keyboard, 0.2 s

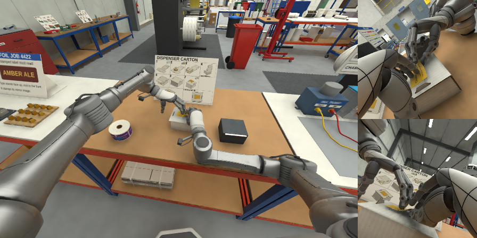R 48 479 529, -21 57 79, 11 -79 60, 4, tips 17 41 134, 27 62 136, 8 61 138, -11 47 61. L -26 499 576, 33 94 -8, -91 34 23, 104, tips 6 31 123, 25 -101 135, 6 -101 135, -11 -102 132. Base. Camera 1427, 0 69 72, 100 0 0

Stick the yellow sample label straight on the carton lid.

R> x1
